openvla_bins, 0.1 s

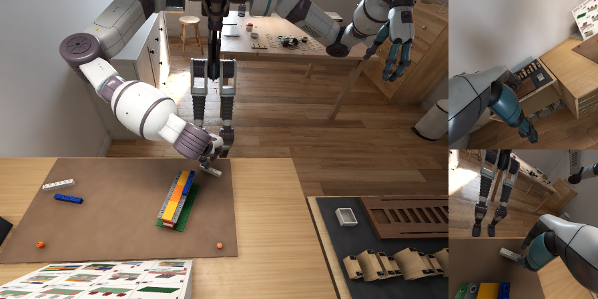R -55 46 839, -5 67 74, 53 -61 59, 7, tips 21 39 153, 23 78 155, 9 55 93. L 531 -293 754, -6 66 74, -6 -75 66, 119, tips 21 13 152, 30 -130 154, 6 -130 154. Base. Camera 748, 6 -67 -74

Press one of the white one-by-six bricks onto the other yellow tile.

129 132 134 128 125 125 15 128 128 128 128 128 128 128 128 128 128 128 128 128 128 128 255 128 128 128 128 128 128 128 128 128 128 128 128
